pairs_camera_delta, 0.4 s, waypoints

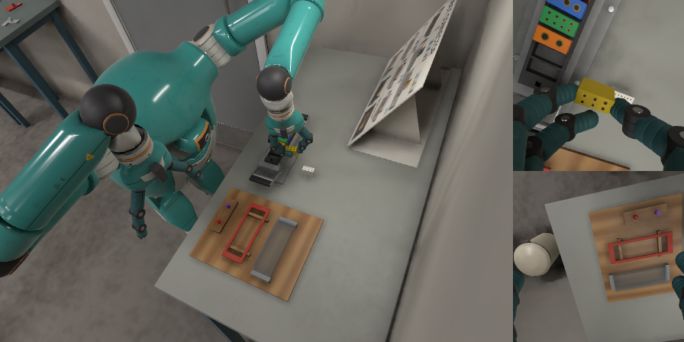R -166 57 666, 15 59 79, 58 -70 41, 126, tips 0 -75 146, 12 74 147, -12 74 147. L 94 -56 916, 25 54 81, 97 -9 -24, 16, tips 0 18 144, 12 -24 147, -12 -7 143. Base. Camera 793, -15 -60 -79

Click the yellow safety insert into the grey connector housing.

R: position x=+0 y=+0 z=+0 | L: position x=-45 y=-16 z=+21 rotation rx=+3.9 ry=+3.6 rz=+4.3 grip=-14 thumb thumb_x=+0 thumb_y=-13 thumb_z=-4 index index_x=+0 index_y=+22 index_z=-8 middle middle_x=+0 middle_y=+0 middle_z=+0 | base forward=+0 left=+0 turn_left=+0.0
